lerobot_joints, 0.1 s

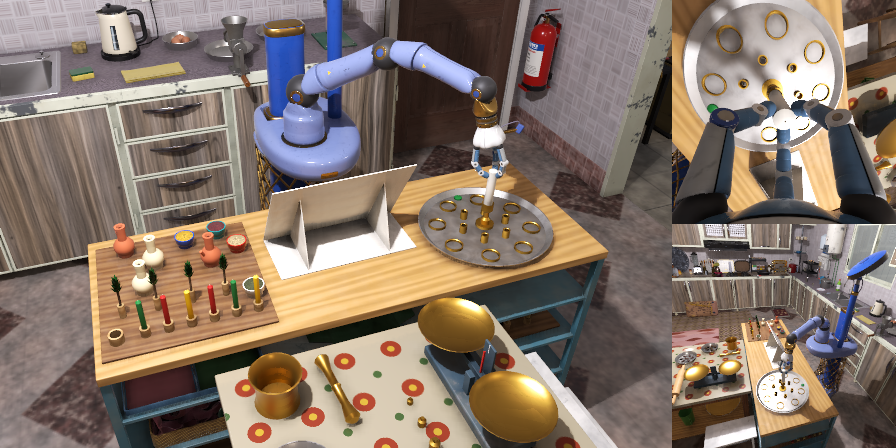R joints -50 53 -27 50 24 65 73, 587 425 203, 21 16 -96, 71 -71 4, 22, tips 0 -19 146, 16 9 147, -17 9 146. Torso joints 591. Base. Camera 1943 -516 1176, -76 26 -59, 32 95 0
{"j1.pos": -50.4, "j2.pos": 53.4, "j3.pos": -27.3, "j4.pos": 50.3, "j5.pos": 24.4, "j6.pos": 65.0, "j7.pos": 73.4, "grip.pos": 16, "thumb_x.pos": 0.0, "thumb_y.pos": -19.1, "thumb_z.pos": 146.3, "index_x.pos": 16.1, "index_y.pos": 8.5, "index_z.pos": 146.8, "middle_x.pos": -17.5, "middle_y.pos": 9.4, "middle_z.pos": 145.9, "t1.pos": 591.0, "forward.pos": 0.0, "left.pos": 0.0, "turn_left.pos": 0.0}

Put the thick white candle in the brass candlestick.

{"j1.pos": -50.5, "j2.pos": 53.5, "j3.pos": -27.2, "j4.pos": 50.9, "j5.pos": 24.4, "j6.pos": 64.2, "j7.pos": 73.3, "grip.pos": 5, "thumb_x.pos": 0.0, "thumb_y.pos": -12.0, "thumb_z.pos": 143.4, "index_x.pos": 10.6, "index_y.pos": 4.3, "index_z.pos": 144.4, "middle_x.pos": -11.5, "middle_y.pos": 4.9, "middle_z.pos": 142.8, "t1.pos": 591.1, "forward.pos": 0.0, "left.pos": 0.2, "turn_left.pos": 0.0}
